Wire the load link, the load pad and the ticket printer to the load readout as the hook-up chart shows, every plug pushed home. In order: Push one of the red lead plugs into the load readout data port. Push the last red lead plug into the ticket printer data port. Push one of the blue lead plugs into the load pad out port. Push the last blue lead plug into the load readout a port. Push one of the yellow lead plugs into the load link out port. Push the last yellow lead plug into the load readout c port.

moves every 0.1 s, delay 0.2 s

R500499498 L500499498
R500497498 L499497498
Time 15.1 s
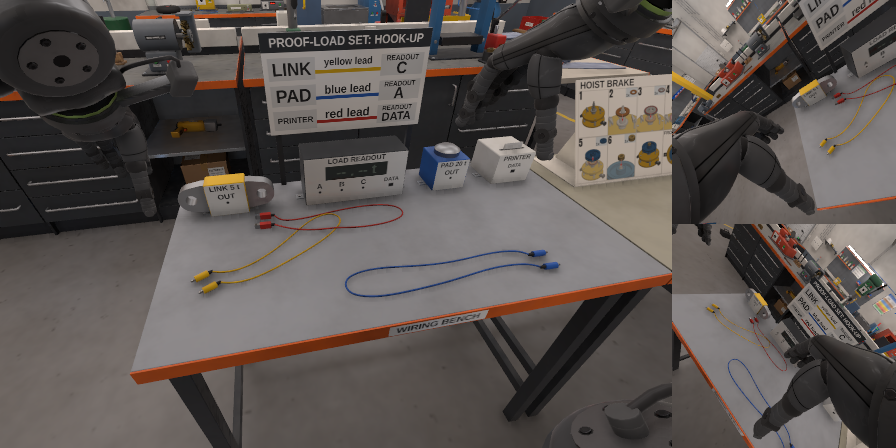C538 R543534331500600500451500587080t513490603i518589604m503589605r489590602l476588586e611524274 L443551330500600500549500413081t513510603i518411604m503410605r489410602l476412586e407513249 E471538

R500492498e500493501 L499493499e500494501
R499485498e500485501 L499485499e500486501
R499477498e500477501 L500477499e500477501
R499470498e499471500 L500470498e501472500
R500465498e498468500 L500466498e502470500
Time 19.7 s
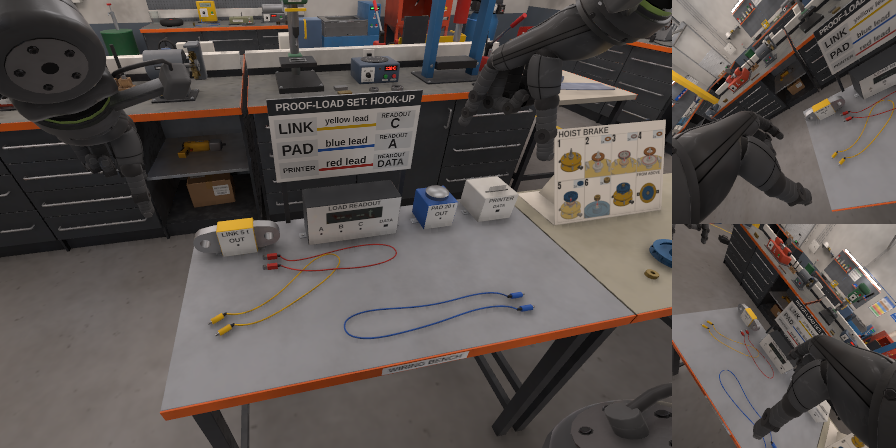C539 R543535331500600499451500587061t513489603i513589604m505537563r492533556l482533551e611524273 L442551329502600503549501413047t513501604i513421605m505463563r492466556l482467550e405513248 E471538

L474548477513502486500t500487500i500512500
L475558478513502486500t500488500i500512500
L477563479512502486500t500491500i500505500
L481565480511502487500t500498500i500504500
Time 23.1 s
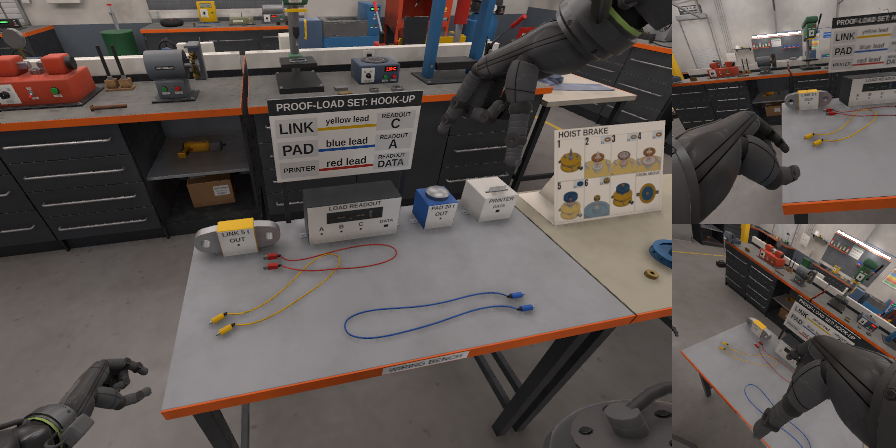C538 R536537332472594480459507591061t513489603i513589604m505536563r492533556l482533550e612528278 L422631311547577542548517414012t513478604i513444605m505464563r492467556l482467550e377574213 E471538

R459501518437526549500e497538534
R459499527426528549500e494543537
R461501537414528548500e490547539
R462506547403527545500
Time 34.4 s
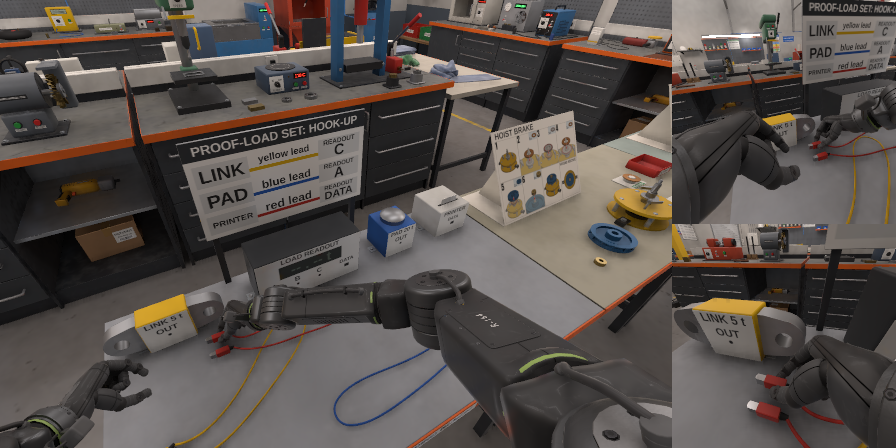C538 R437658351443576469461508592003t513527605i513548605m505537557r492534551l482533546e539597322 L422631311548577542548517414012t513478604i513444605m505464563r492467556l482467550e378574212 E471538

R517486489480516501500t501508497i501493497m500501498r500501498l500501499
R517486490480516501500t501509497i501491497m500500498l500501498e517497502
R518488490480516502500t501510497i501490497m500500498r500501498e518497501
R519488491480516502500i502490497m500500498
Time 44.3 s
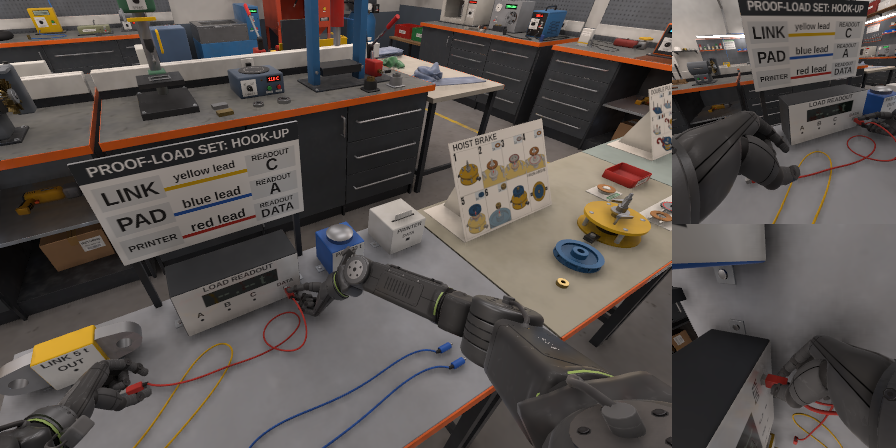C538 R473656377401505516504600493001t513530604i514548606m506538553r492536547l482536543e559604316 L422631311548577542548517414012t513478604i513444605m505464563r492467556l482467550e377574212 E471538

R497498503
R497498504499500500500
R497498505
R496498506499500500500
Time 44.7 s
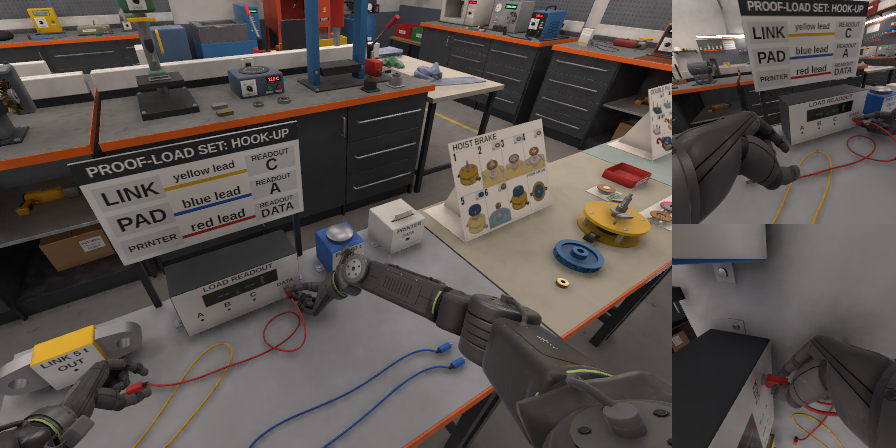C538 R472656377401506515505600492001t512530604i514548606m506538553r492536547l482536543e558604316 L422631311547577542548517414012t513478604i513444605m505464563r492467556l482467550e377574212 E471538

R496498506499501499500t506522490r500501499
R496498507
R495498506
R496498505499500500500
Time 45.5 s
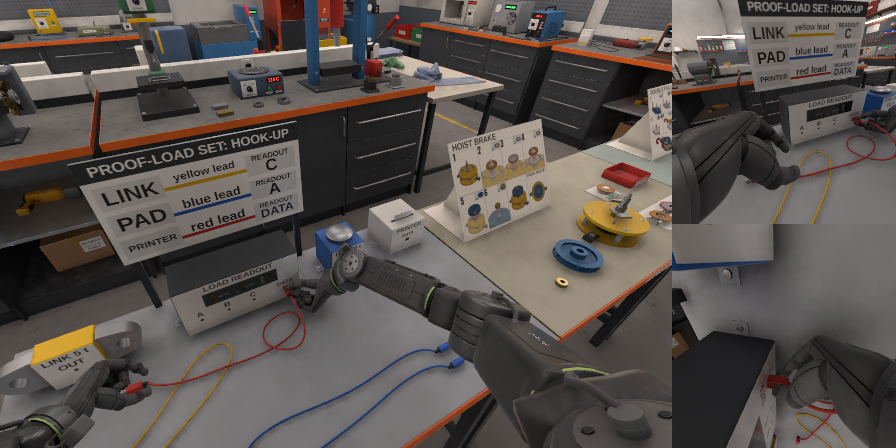C538 R471656379401507515506599489000t511530604i513548606m506538553r492537547l482536542e554603318 L422631311547577542548518414012t513478604i513444605m505464563r492467556l482467550e377574213 E471538

hold
R498499502501501501500t508519493i504477489
R499499499503501502500t508516494i504479491
R501499497504501502500t508515495i503481492
R502499496505500502500t507513496i503482493
R502499495504500502500i502483493
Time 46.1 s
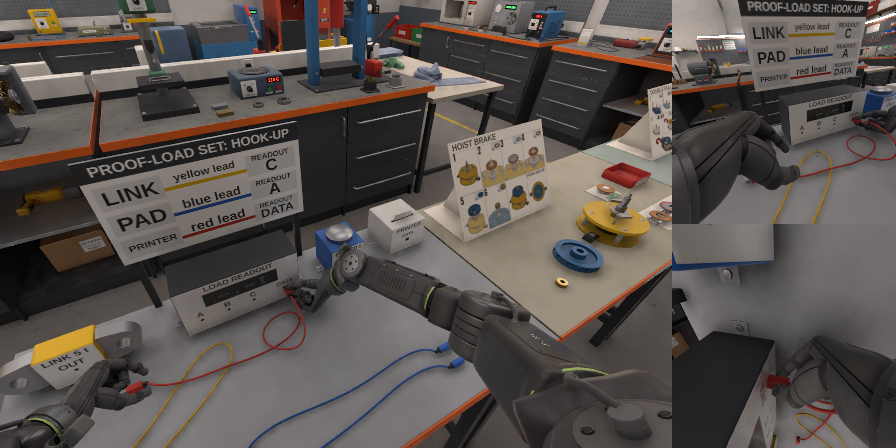C538 R471656379401507515505599490001t511530604i514548606m506538553r492537547l482536542e554603318 L422631311547577542548517414012t513478604i513444605m505464563r492467556l482467550e377574213 E471538

R502499497t505513496
Rt504512496i502485494
hold
hold
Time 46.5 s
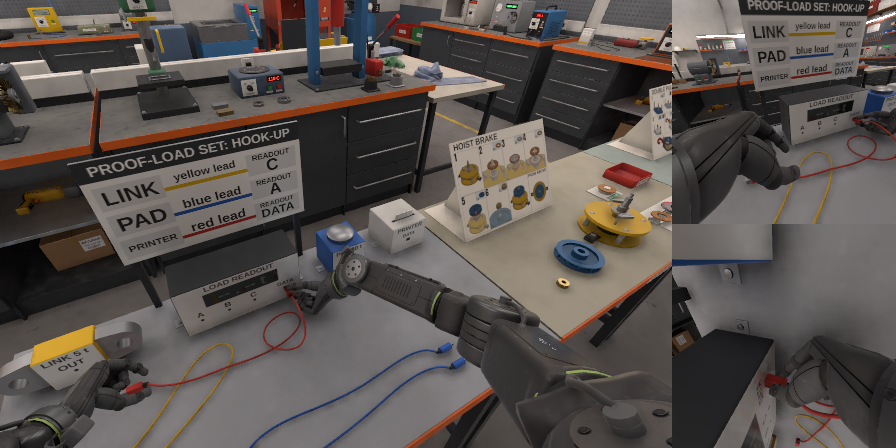C539 R472656377401504516503600495002t514528605i513548606m506538553r492537547l482536542e558604315 L422631311548577542548517414012t513478604i513444605m505464563r492467556l482467550e377574212 E471538

Rt502506498i501493497 L503493498
Rt499500500i500499500 L504489498
Rt500499500i500501500 L505495498
Rt500498500i500501500 L504504498500499501500
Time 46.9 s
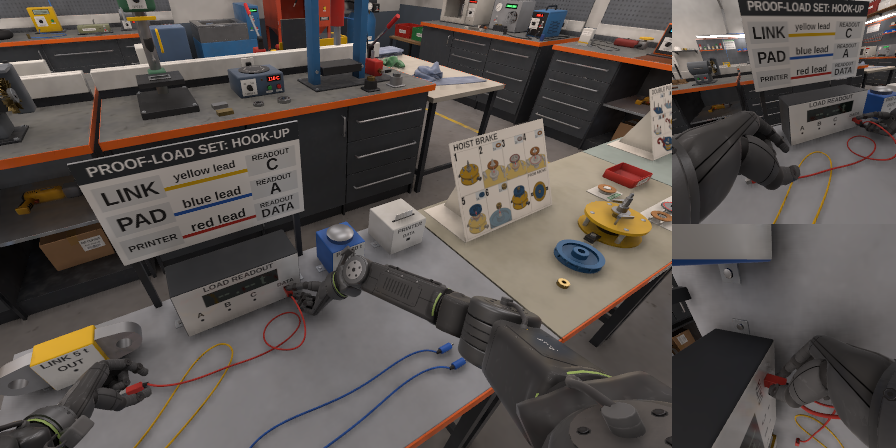C539 R472656377401504516503600495002t515528605i513548606m506538553r492537547l482536542e558604315 L422631310548577542548517414012t513478604i513444605m505464563r492467556l482467550e378574212 E471538

R502500499t500498500i500502500 L503508499
R505500499t500497500i500502500 L501506499
R510499498t499495500i499507499m500499504r500499503l500499503
R516498497t499497500i499506499m500499503
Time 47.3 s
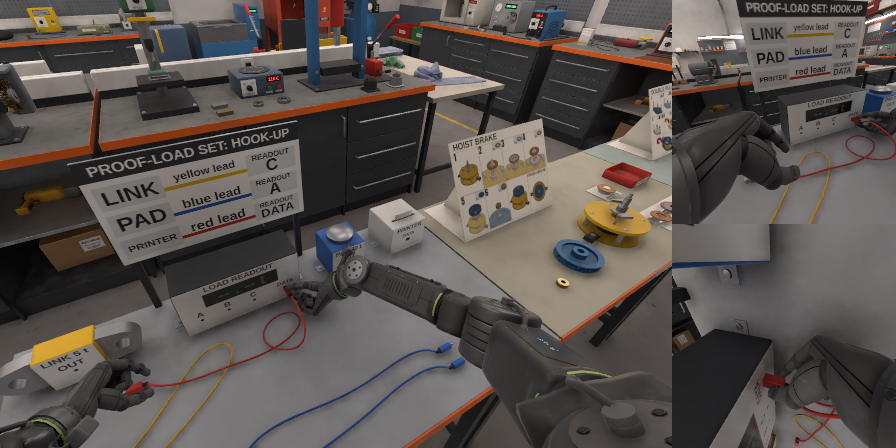C538 R472656377401504516503600495006t514526605i513550606m506538553r492537547l482536542e558604315 L423631310547578543549518414012t513478604i513444605m505464563r492467556l482467550e377574212 E471538

R520496496501498499500m500499506r500499503l501498505
R522495495504496497500t499500500i500501500m500500504r500498504l500499502
R521493495507492495500m500500504l501498503
R518491494511489492500m499501503r500500502
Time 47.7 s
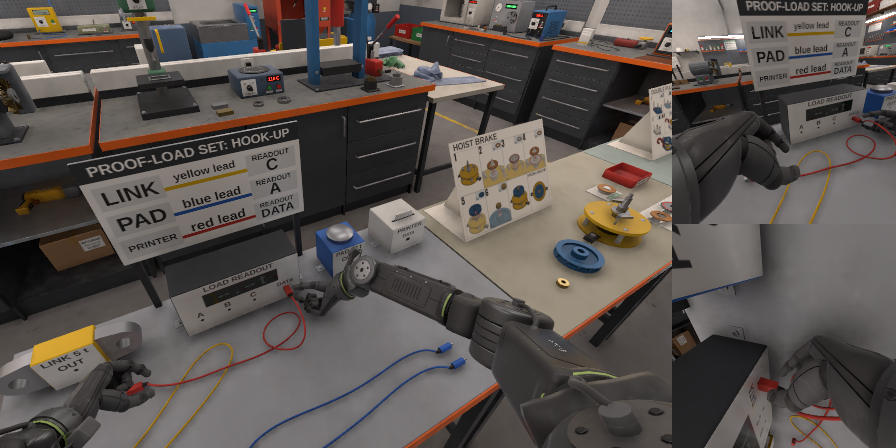C538 R477656377401504515504600495012t513522605i512557605m506536558r492535550l482534547e562604315 L423631310547578543549518415012t513478604i513444605m505464563r492467556l482467550e378575212 E471538

R514488493514486490500m499500502r500500502l501499502
R510486492516484489500m500500502e515482506
R507484490516484489500r500500502
R505484489516483489500l500501501
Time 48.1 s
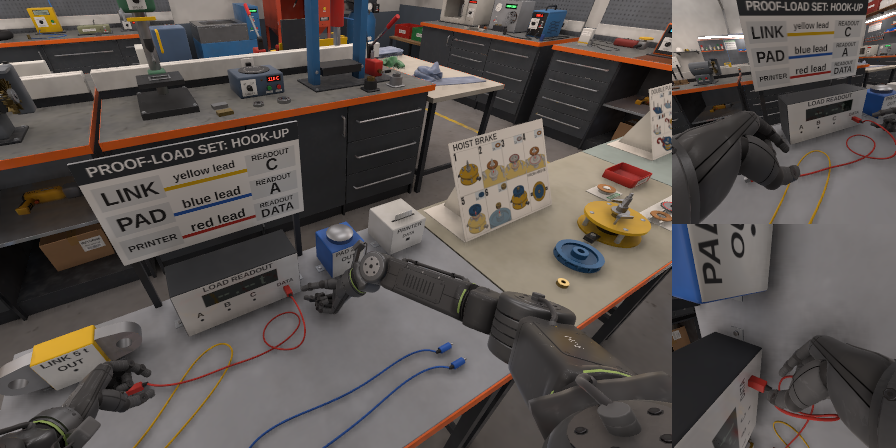C539 R483653375401512504512599508012t513522605i513557605m505537561r492534554l482532549e568601315 L423631310547578543549518415012t513478604i513444605m505464563r492467556l482467550e378575212 E471538

R501483488517483489500
R498483487517483489500
R495483486517483490500
R493484485517483490500
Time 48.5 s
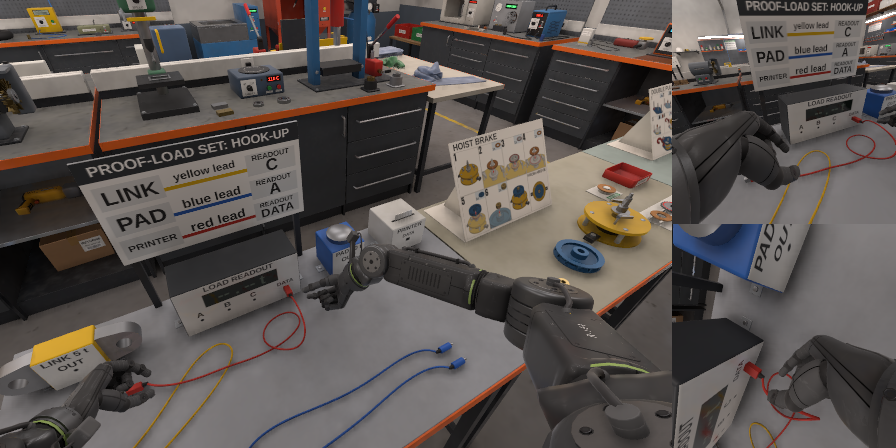C539 R484649372403523491520594527012t513522605i513556605m506537562r492534555l482533550e572595317 L423631310547578543549518415012t513478604i513444605m505464563r492467556l482467550e378575212 E471538

R491483484517482491500
R488483483517482491500
R485483482517482492500
R483484481517482492500
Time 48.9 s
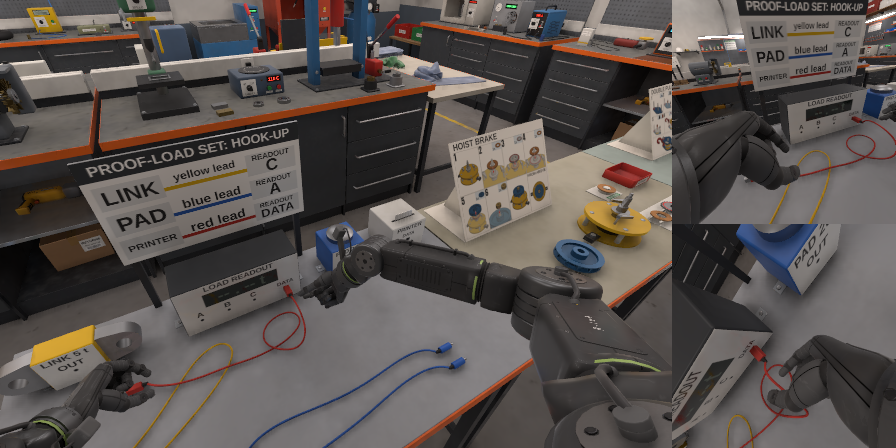C538 R482644366410538478523583551012t513522605i513556605m506537562r492534555l482533550e574591318 L423631310547578543549518415012t513478604i513444605m505464563r492467556l482467550e378575212 E471538

R481484480518482493500
R479485479518482493500
R477486478517482494500
R476488478517481494500
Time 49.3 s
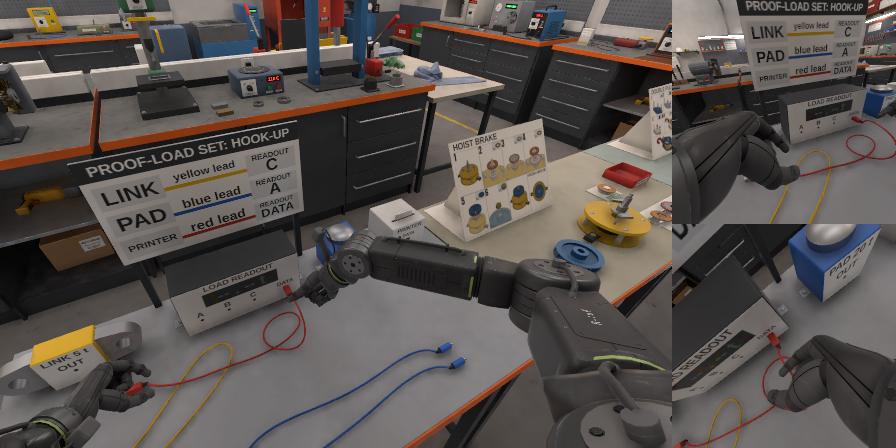C538 R477639360420551469517569570012t513522605i513556605m506537562r492534555l482533550e573589320 L423631310547578543549518415012t513478604i513444605m505464563r492467556l482467550e378575212 E471538

R475490478517481495500
R474490478517480495500
R473492477517480496500e481499507
R472493478516481496500
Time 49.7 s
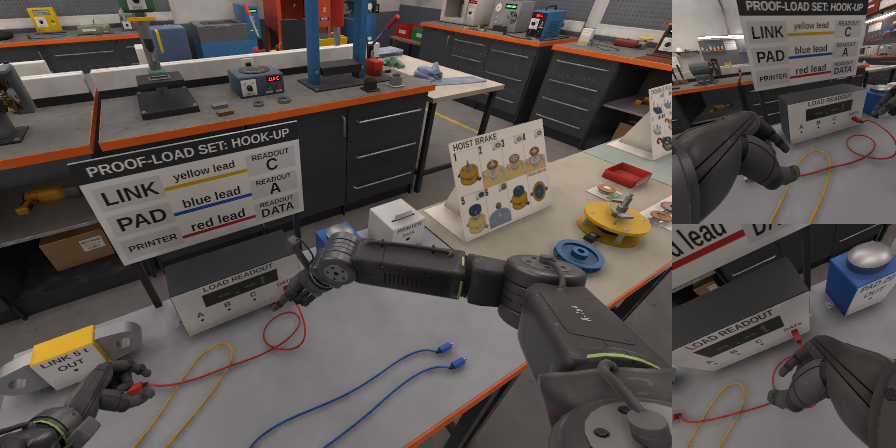C538 R470636354430562465505553584012t513522605i513556605m506537562r492534555l482533550e570589321 L423631310547578543549518415012t513478604i513444605m505464563r492467556l482467550e378575212 E471538

R475495481515482498500
R479497485513484498500
R485499489510488499500
R490500492507491499500
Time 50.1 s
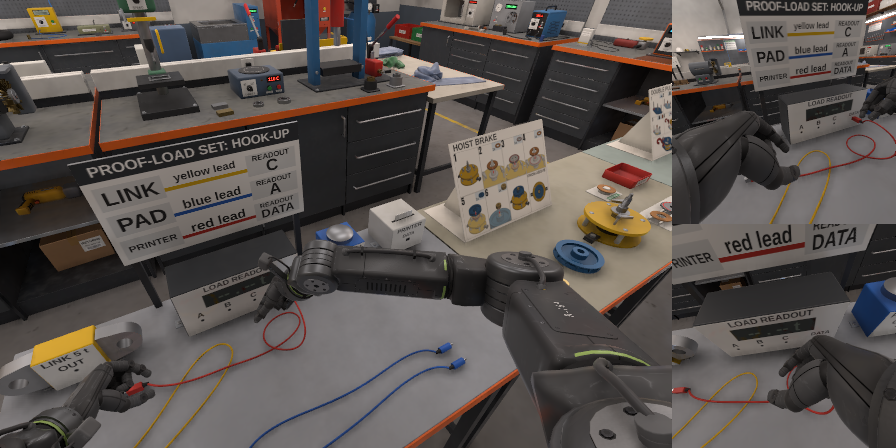C538 R461635347441572463488538592012t513522605i513556605m506537562r492534555l482533550e564589323 L423632310547578543549518415012t513478604i513444605m505464563r492467556l482467550e378575212 E471538

R494500495
hold
hold
hold
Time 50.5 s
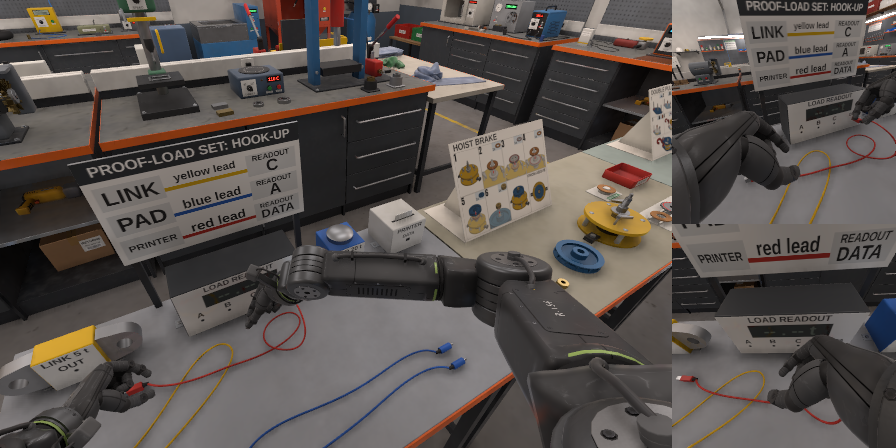C538 R458635345445575463480531593012t513522605i513556605m506537562r492534555l482533550e561590324 L423632310547578543549518415012t513478604i513444605m505464563r492467556l482467550e378575212 E471538

B500501500
B500507500
B500519499
B500533499
B500545499
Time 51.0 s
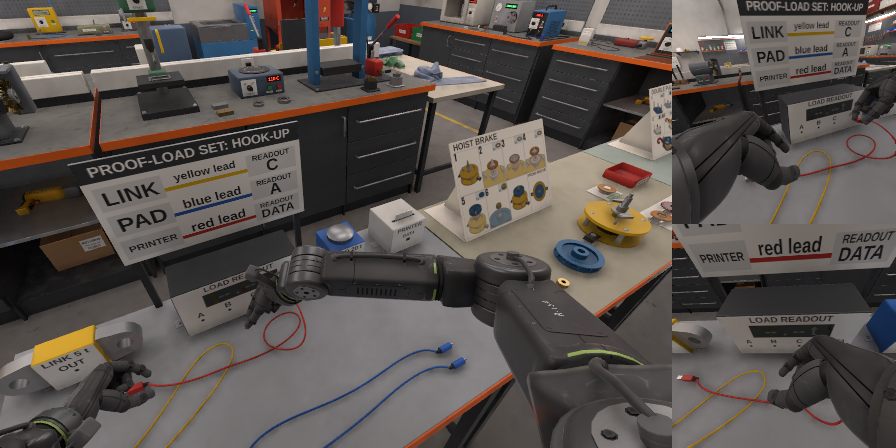C539 R458635345445575463479531593012t513522605i513556605m506537562r492534555l482533550e560590323 L423632310546578543549518415012t513478604i513444605m505464563r492467556l482467550e377575212 E471538

B501553499
B501558499
B501559498
B500556498
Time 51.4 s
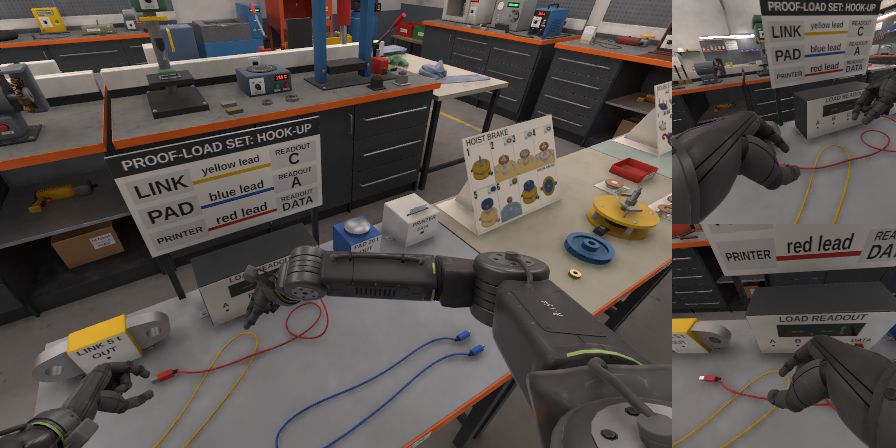C539 R457635344445575463479531593012t513522605i513556605m506537562r492534555l482533550e560590324 L423632310546578543549518415012t513478604i513444605m505464563r492467556l482467550e377575212 E471538

B500549499
B500540499
L503499500500500500500 B500528499
B500515500
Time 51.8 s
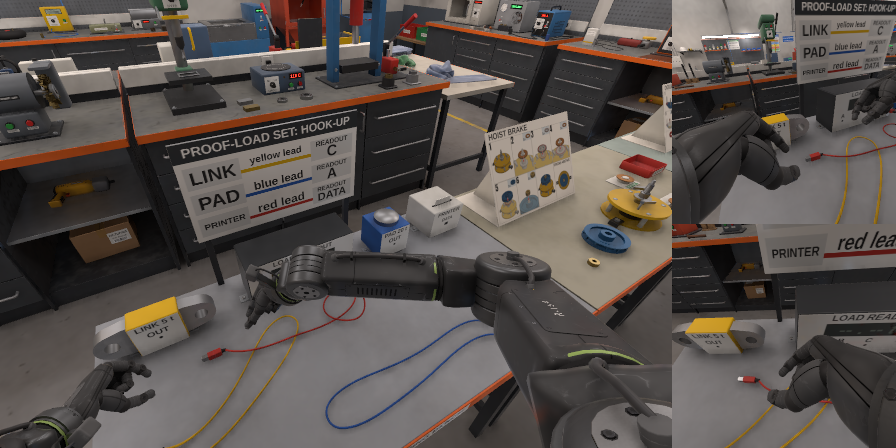C538 R458635345445575463479531593012t513522605i513556605m506537562r492534555l482533550e562590324 L424632310547577543549518415012t513478604i513444605m505464563r492467556l482467550e379575213 E471538

hold
hold
hold
hold
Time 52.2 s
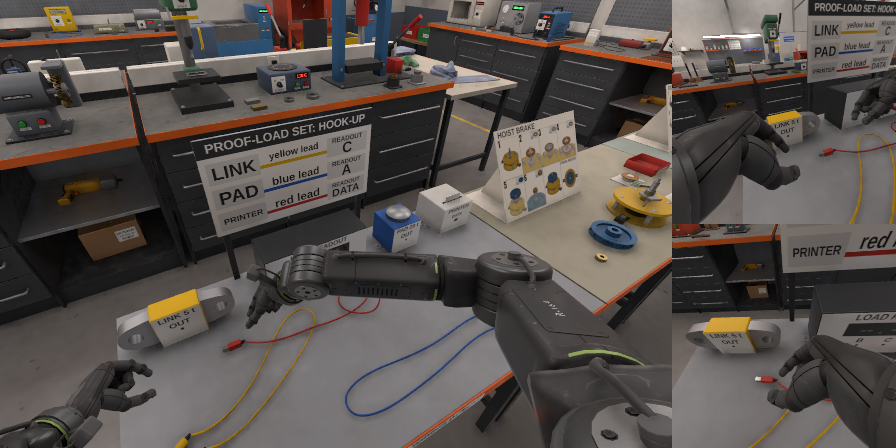C538 R459635345445575463479531593012t513522605i513556605m506537562r492534555l482533550e563590325 L424632311547577543549517415012t513478604i513444605m505464563r492467556l482467550e379575213 E471538

hold
R499505498503498501500
R500512498506495502500
R501518498509492503500 L502499500
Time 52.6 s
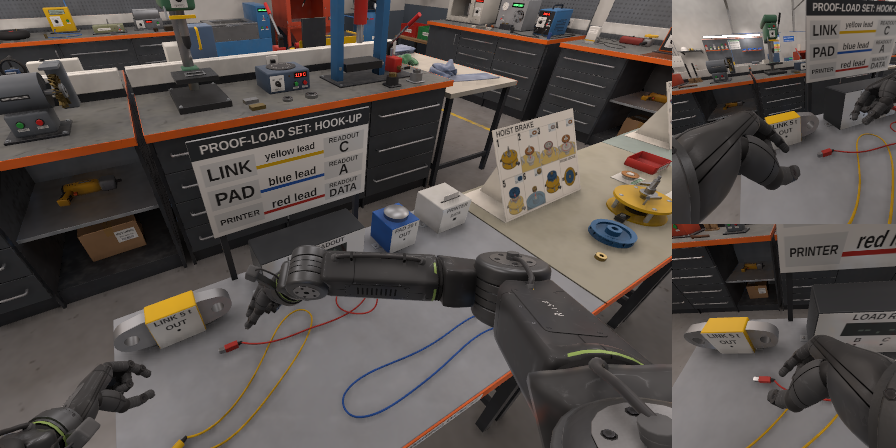C538 R458635345445575463479531593012t513522605i513556605m506537562r492534555l482533550e561590324 L423632310547577543549517415012t513478604i513444605m505464563r492467556l482467550e378575212 E471538

R501520497512490504500
R500520497514488505500
R500521497515487506500
R499519498514488505500
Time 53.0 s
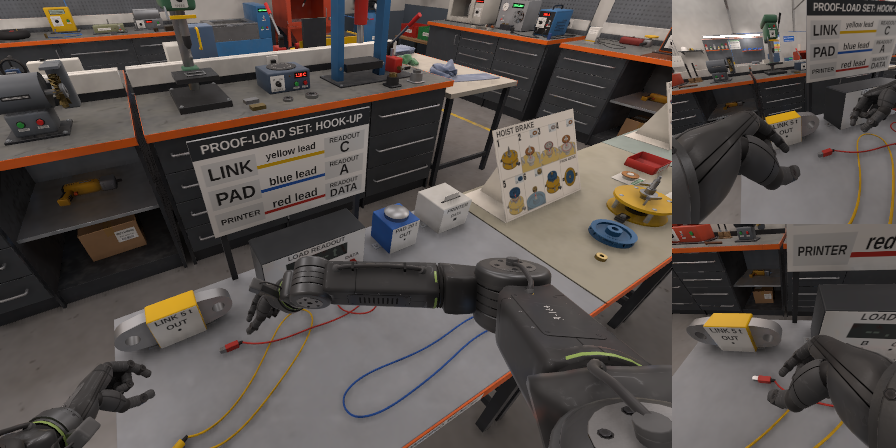C539 R457640344446577465472522593012t513522605i513556605m506537562r492534555l482533550e561592323 L423632310547577543549517415012t513478604i513444605m505464563r492467556l482467550e378575212 E471538

R500517498512490505500
R500512499509492504500
R501509499506494503500
hold
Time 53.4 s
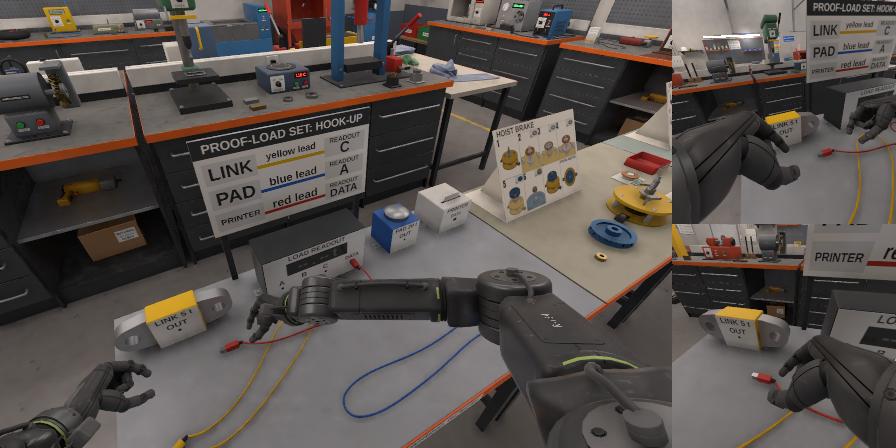C538 R457646344446579470459506591012t513522605i513556605m506537562r492534555l482533550e563595320 L423632310547577543549517415012t513478604i513444605m505464563r492467556l482467550e378575212 E471538

R501502498
hold
hold
hold
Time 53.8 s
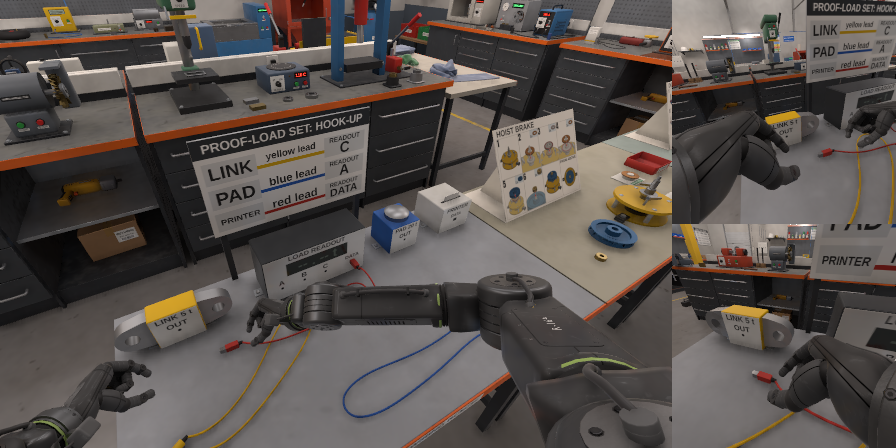C538 R457649344445579471454500589012t513522605i513556605m506537562r492534555l482533550e563596320 L423632310547577543549517415012t513478604i513444605m505464563r492467556l482467550e378575212 E471538

R492502502
R483505505
R473510507
R470515507
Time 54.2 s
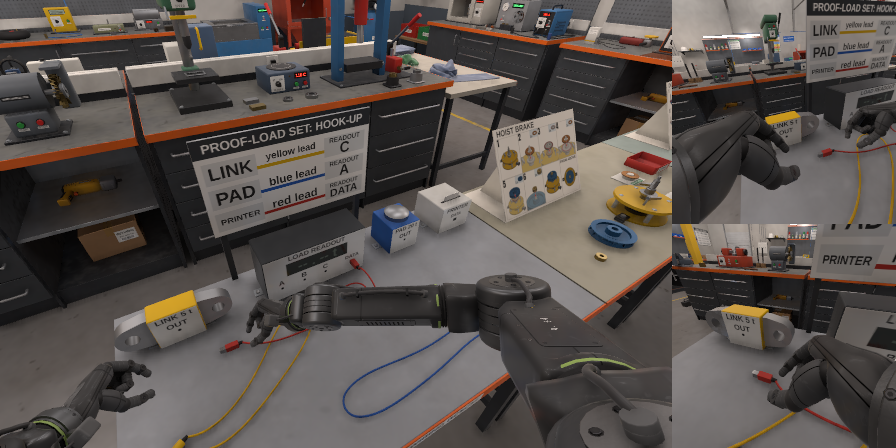C538 R456649345445579471454500589012t513522605i513556605m506537562r492534555l482533550e563596320 L423632310547577543549518415012t513478604i513444605m505464563r492467556l482467550e378575212 E471538

R473521506501499500500
R480524505
R488524503
R494522501
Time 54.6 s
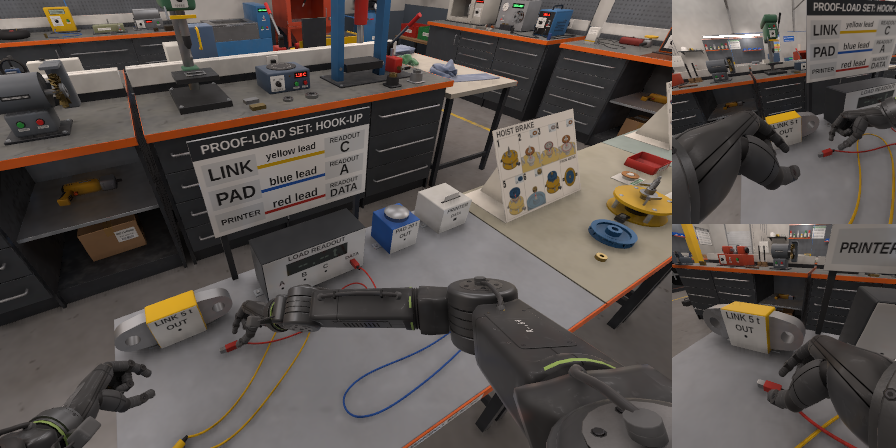C538 R447655347446579471453500588012t513522605i513556605m506537562r492534555l482533550e553599320 L423632310547577543549517415012t513478604i513444605m505464563r492467556l482467550e378575212 E471538

R498518500
R500513500
R501507500
R501503500
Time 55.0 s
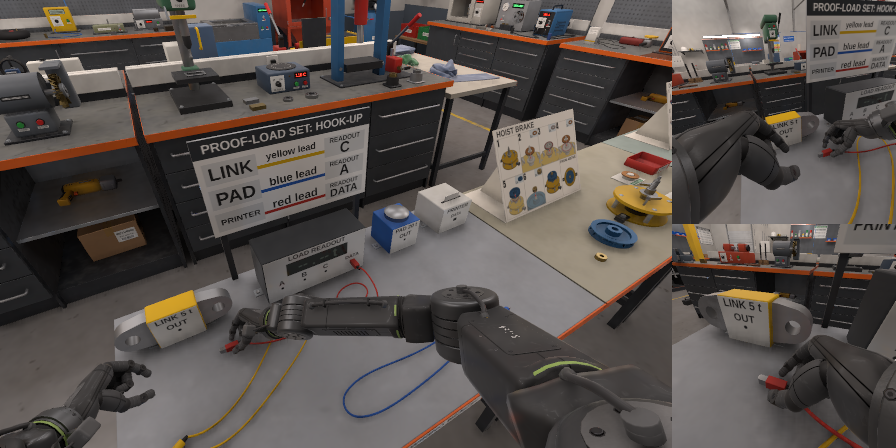C538 R445662348446579471453500588012t513522605i513556605m506537562r492534555l482533550e547602319 L423632310547577543549517415012t513478604i513444605m505464563r492467556l482467550e378575212 E471538

hold
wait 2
Rt500506500i500495500
hold
Rt499506500i500495500
